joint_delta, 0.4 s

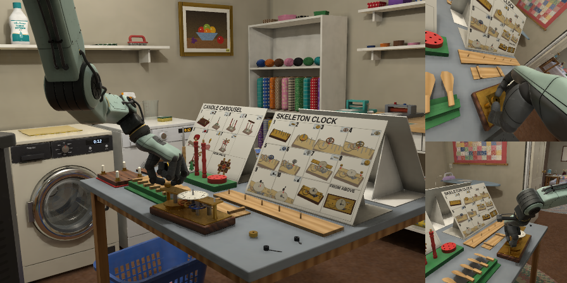R joints -25 18 64 -36 -88 101, 568 94 77, 1 1 -100, 29 -96 0, 6, tips 21 38 128, 25 72 131, 8 54 76, -13 51 68. Torso joints 841. Base. Camera -456 -642 415, 86 49 -16, 49 -87 -3

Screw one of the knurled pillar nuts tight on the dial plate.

R517668212593422832494t503507498i501491496m500500500r500500501 B500500500
